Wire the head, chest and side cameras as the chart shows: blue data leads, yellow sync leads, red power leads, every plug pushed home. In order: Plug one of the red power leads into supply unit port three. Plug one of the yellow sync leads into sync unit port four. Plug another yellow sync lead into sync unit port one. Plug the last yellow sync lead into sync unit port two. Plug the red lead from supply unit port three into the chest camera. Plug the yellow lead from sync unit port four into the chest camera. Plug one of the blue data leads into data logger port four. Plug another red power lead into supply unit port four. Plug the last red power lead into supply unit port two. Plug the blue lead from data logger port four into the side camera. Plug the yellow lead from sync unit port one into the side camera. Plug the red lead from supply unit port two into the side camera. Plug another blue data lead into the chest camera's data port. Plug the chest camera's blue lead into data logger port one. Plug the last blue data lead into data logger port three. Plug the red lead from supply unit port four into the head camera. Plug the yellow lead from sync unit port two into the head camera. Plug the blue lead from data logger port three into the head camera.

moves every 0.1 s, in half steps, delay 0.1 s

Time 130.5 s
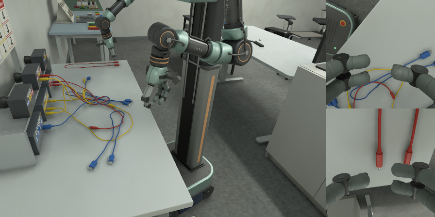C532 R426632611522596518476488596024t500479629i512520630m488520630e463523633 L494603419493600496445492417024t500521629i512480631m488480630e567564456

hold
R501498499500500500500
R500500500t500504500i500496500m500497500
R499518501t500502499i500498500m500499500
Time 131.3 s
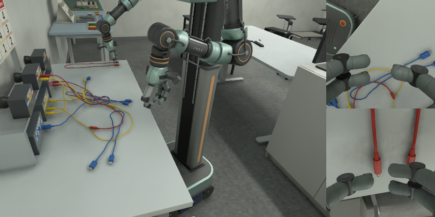C532 R426640612523596517477489597015t500484628i512516630m488516629e468534627 L494603419493600496445492417024t500521629i512480631m488480630e567564456

R500534497t500502499i500497499m500497499
R501518499t500497502i500502502m500502502
R501504499501500501500m500501501
hold
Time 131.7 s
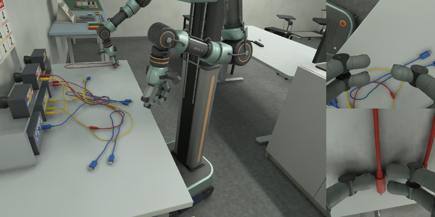C532 R425646612523596517477489597012t500485628i512514629m488515630e470539624 L494603419493600496445492417024t500521629i512480631m488480630e567564456

Rt500497502
Rt500502502i500498502m500496500
Rt500503502i500497502m500495500
hold
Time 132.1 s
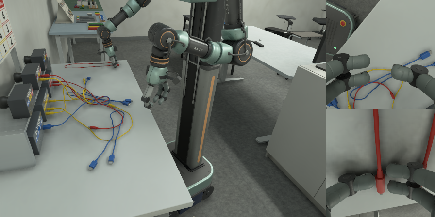C532 R425645612522596517477488597009t500487629i512513630m488512630e470539624 L494603419493600496445493417024t500521629i512480631m488480630e567564456

Rt500503501i500496501m500495500
Rt500503501i500496501m500498500
Rt500498501i500496501m500501500
Rt500501499i500499500m500497499
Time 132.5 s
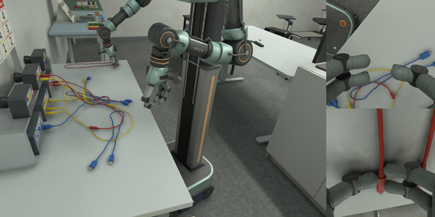C532 R425645612522596517477488597006t500488629i512511630m488511631e470539624 L494603419493600496445493417024t500521629i512480631m488480630e567564456

Rt500509494i500493496m500491495
Rt500515490i500488494m500485492
Rt500517488i500487492m500484490
R501500501i500488493
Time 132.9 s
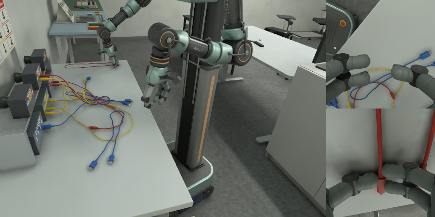C532 R425645612523596517477488597004t500489628i512509629m488511631e470539624 L494603419493600496445493417024t500521629i512480631m488480630e567564456

R501496504i500488493
R501476504t500517488m500483490
R500456503t500516489i500489494m500484491
R499440501t500513492i500491496m500487493
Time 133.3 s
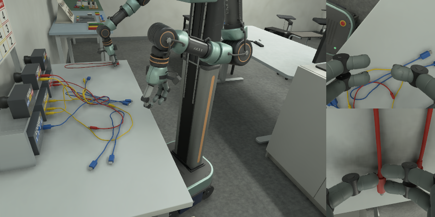C532 R425640612522596517477488597004t500489629i512509629m488511631e468535627 L494603419493600496445492417024t500521629i512480631m488480630e567564456

R499434499500498500500
R496436496499492499500t500514491m500486492
R490440496499480496500t500513491m500487493
R482452495496458493500t500515490i500490494m500485492
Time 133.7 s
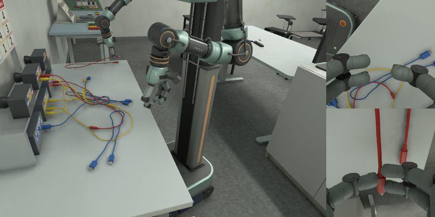C532 R424628612522596519470488595004t500489629i512509630m488511631e459519634 L494603419493600496445492417024t500521629i512480631m488480630e567564456

R477462494495436489500t500513491i500491495m500486493
R475468491496426487500
R473470490496424487500
R472472488496422487500
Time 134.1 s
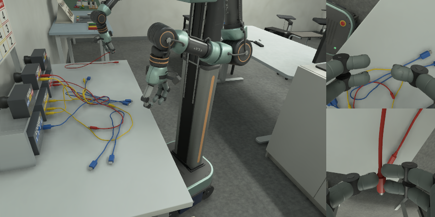C532 R418621610519595526428496569004t500489630i512509630m488511632e455515634 L494603419493600496445493417024t500521629i512480631m488480630e567564456

R469474485496424490500t500515490i500489494m500485491
R465476481496426493500t500517488i500488493m500483490
R462474481496426493500t500518487i500486492m500482489
R458476480494428494500t500516489i500489494m500484491
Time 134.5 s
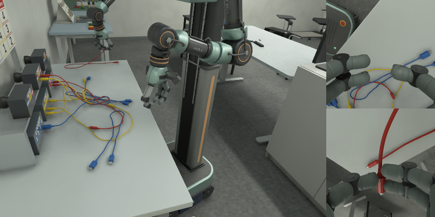C532 R410616607509595531402503521003t500489630i512509630m488511632e453515633 L494603419493600496445493417024t500521629i512480631m488480630e567564456

R456480481493434493500t500515490i500490494m500485492
R457482478493438493500t500514490m500486492
R459482478496438493500
R461484480496440493500
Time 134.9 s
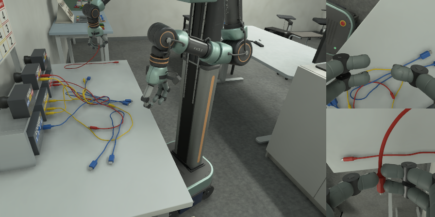C532 R399612602499596529405509469003t500489630i512508630m488511632e451516632 L494603419493600496445493417024t500521629i512480631m488480630e567564456

R464484480496442493500
R465486478497444494500
R465486475499442493500
R468488470500444494500
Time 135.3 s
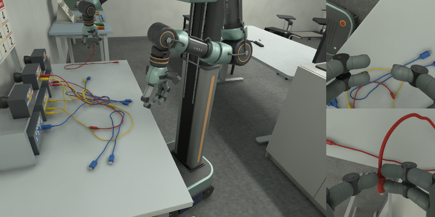C532 R391610597493597525427513433003t500489630i512508630m488511632e450520630 L494603419493600496445493417024t500521629i512480631m488480630e567564456

R469492463500444497500
R472498454500444497500
R475502449500444497500
R480506442500444500500
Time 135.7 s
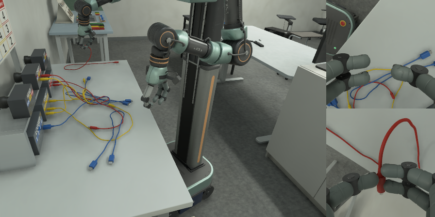C532 R385610589487597522455514412003t500489630i512508630m488511632e452531624 L494603419493600496445493417024t500521629i512480631m488480630e567564456

R484510438499444501500
R488514428497444503500
R490520418497444503500
R492526405500448503500
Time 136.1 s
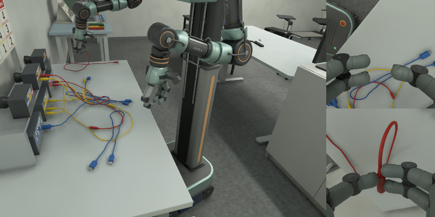C532 R382613573479597513493512401003t500489630i512508630m488511632e456544614 L494603419493600496445492417024t500521629i512480631m488480630e567564456

R495530397503456503500
R499536387504462504500t500515490m500485491
R502540384507470504500t500514491m500486492
R503542383507478504500t500516489i500489494m500484491
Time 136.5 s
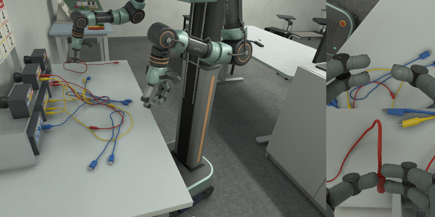C532 R381621551474596510520515403003t500489630i512508630m488511632e462560589 L494603419493600496445493417024t500521629i512480631m488480630e567564456

R505546378508484506500t500515490m500485492
R506546383510488504500t500517488i500488493m500484490
R503544391510490504500t500518486i500487491m500482489
R490540415507492504500t500519485i500486491m500481488
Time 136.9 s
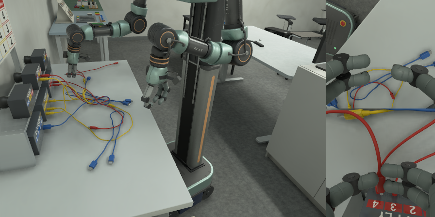C532 R381631526471595513530522407003t500489630i512508630m488511632e465565560 L494603419493600496445493417024t500521629i512480631m488480630e567564456

R477534444
R469528468
R468524484
R472522491
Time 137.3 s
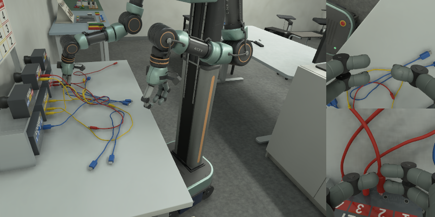C532 R374639517470594514531524408003t500489630i512508630m488511632e458562550 L494603419493600496445493417024t500521629i512480631m488480630e567564456

R475518494
R487508496t500518487i500487492m500483490
Rt500515490i500490494m500485492
R501498501
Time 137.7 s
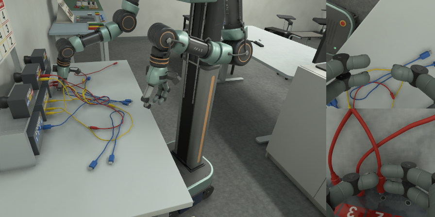C532 R372641516469594514531524408003t500489630i512508631m488511632e453560548 L494603419493600496445493417024t500521629i512480631m488480630e567564456

hold
hold
R499498499501502496500
R496496496503504494500
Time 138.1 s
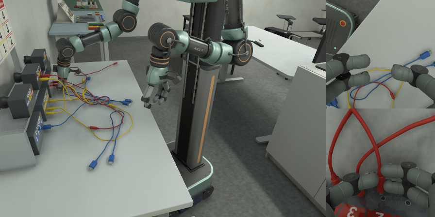C532 R372641516471594515531524408003t500489631i512508631m488511632e452559548 L494603419493600496445493417024t500521629i512480631m488480630e567564456

R494496494503504494500
R494498497501502496500
R494498497500502497500
R493498498
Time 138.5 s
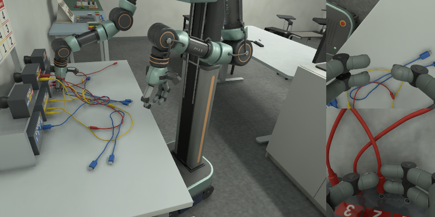C532 R370641515474595517529524408003t500489631i512508631m488511632e448557545 L494603419493600496445493417024t500521629i512480631m488480630e567564456

R493498498
R492500500
R492498500
R489498500t500516489i500489493m500485491
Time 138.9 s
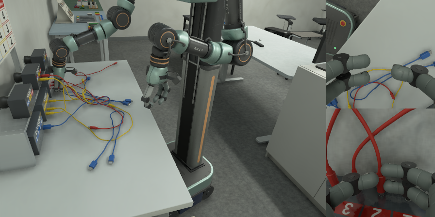C532 R369641514474595517529524407003t500489631i512508631m488511632e446556544 L494603419493600496445493417024t500521629i512480631m488480630e567564456

R487498498t500517488i500487492m500483490
R483496497t500519486i500486491m500482489
R482494495t500519485i500485490m500481488
R479492495
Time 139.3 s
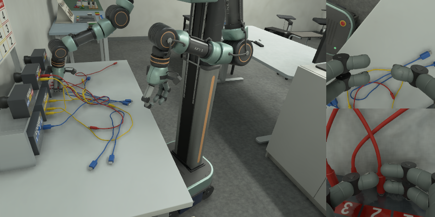C532 R368641514475595517529524407003t500489630i512508631m488511632e444554543 L494603419493600496445492417024t500521629i512480631m488480630e567564456

R476492495
R476492495
hold
hold
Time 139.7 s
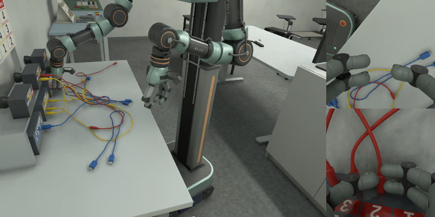C532 R367641514475595517529524408003t500489630i512508631m488511632e443553542 L494603419493600496445492417024t500521629i512480631m488480630e567564456

hold
R489492497i500486490
R496492499t500513490i500492494m500488492
R497492500t500500497i500503498m500500496
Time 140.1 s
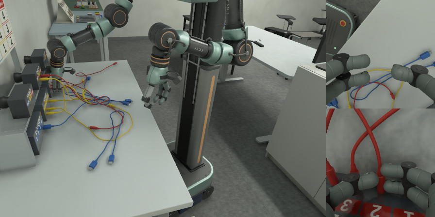C532 R367641514475595517529524407003t500489630i512508631m488511632e444554543 L494603419493600496445493417024t500521629i512480631m488480630e567564456

Rt500491499i500511500m500508498
Rt500489500i500512501m500510499
Rt500490501i500511501
Rt500496500i500505500m500505500
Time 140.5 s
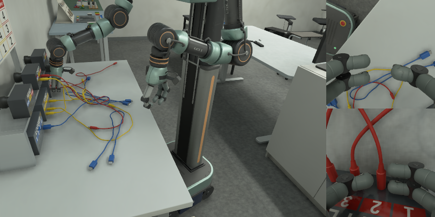C532 R366640514474595516529524407022t500480630i512519631m488519631e444554543 L494603419493600496445493417024t500521629i512480631m488480630e567564456

Ri500501500m500501500
R503500503501500501500t500503500i500497500m500497500
R503500503506500506500
R504502501510500507500
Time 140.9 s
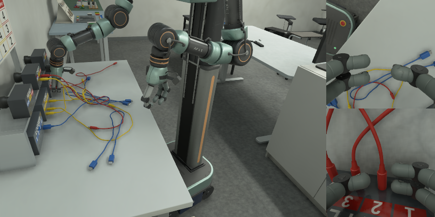C532 R366640514472594518529526408021t500481629i512519631m488518631e445554543 L494603419493600496445493417024t500521629i512480631m488480630e567564456

R506502500510500507500
R504502499510500507500
R506502500511500509500
R504500501511500509500
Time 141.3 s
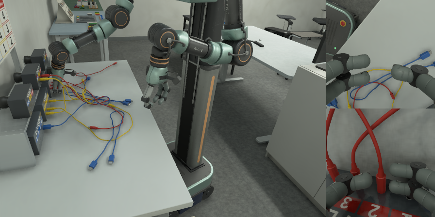C532 R367641514467591526527536411019t500482630i512518631m488517631e446554540 L494603419493600496445493417024t500521629i512480631m488480630e567564456

R504500501510498507500
R503500503508498506500
hold
hold
